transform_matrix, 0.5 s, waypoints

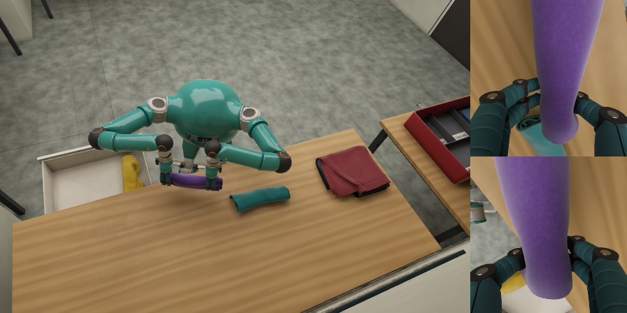R 441 -123 897, 17 0 -98, 98 -2 17, 24, tips 0 -26 145, 12 16 146, -12 15 147. L 446 76 897, 17 0 -99, -99 2 -17, 23, tips 0 25 146, 12 -15 147, -12 -14 147. Base. Camera 1097 132 2130, -55 3 -83, -7 99 8
right matrix: 0.020 0.985 0.173 0.441 1.000 -0.020 -0.005 -0.123 -0.001 0.173 -0.985 0.897; gripper: 0.024; thumb: 0.000 -0.026 0.145; index: 0.012 0.016 0.146; middle: -0.012 0.015 0.147
left matrix: -0.016 -0.986 0.168 0.446 -1.000 0.016 -0.001 0.076 -0.001 -0.168 -0.986 0.897; gripper: 0.023; thumb: 0.000 0.025 0.146; index: 0.012 -0.015 0.147; middle: -0.012 -0.014 0.147
base: 0.000 0.000 0.000

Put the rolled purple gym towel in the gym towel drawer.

right matrix: 0.021 0.985 0.172 0.442 1.000 -0.021 -0.005 -0.123 -0.002 0.172 -0.985 0.897; gripper: 0.010; thumb: 0.000 -0.024 0.145; index: 0.012 0.014 0.146; middle: -0.012 0.013 0.146
left matrix: -0.017 -0.985 0.169 0.446 -1.000 0.017 -0.002 0.077 -0.001 -0.169 -0.986 0.897; gripper: 0.019; thumb: 0.000 0.023 0.146; index: 0.012 -0.013 0.146; middle: -0.012 -0.013 0.146
base: 0.031 -0.016 -0.314
